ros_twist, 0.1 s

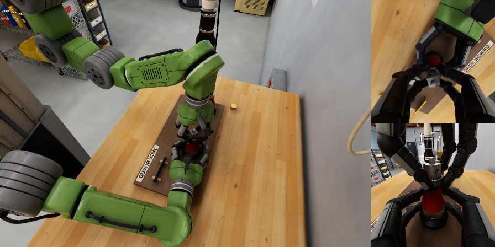R 484 34 64, 9 98 -18, 100 -9 0, 26, tips 18 -21 146, 18 21 146, -18 29 146, -18 -28 146. L 485 37 114, 0 0 -100, -95 -32 0, 12, tips 19 14 147, 18 -14 147, -18 -13 147, -18 14 147. Base. Camera 488 -290 589, -5 61 -79, 99 11 2

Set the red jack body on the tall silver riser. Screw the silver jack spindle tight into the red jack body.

right_twist: {linear: {x: 0.000, y: 0.000, z: 0.000}, angular: {x: 0.00, y: 0.00, z: 0.00}}
right_gripper: {position: 0.011}
right_thumb: {thumb_x: 0.000, thumb_y: 0.000, thumb_z: 0.000}
right_index: {index_x: 0.000, index_y: 0.000, index_z: 0.000}
right_middle: {middle_x: 0.000, middle_y: 0.000, middle_z: 0.000}
right_ring: {ring_x: 0.000, ring_y: 0.000, ring_z: 0.000}
left_twist: {linear: {x: 0.000, y: 0.000, z: 0.000}, angular: {x: 0.00, y: 0.00, z: 0.00}}
left_gripper: {position: 0.001}
left_thumb: {thumb_x: 0.000, thumb_y: -0.071, thumb_z: -0.028}
left_index: {index_x: 0.000, index_y: 0.089, index_z: -0.035}
left_middle: {middle_x: 0.000, middle_y: 0.029, middle_z: -0.027}
left_ring: {ring_x: 0.000, ring_y: -0.086, ring_z: -0.035}
cmd_vel: {linear: {x: 0.000, y: 0.000}, angular: {z: 0.00}}
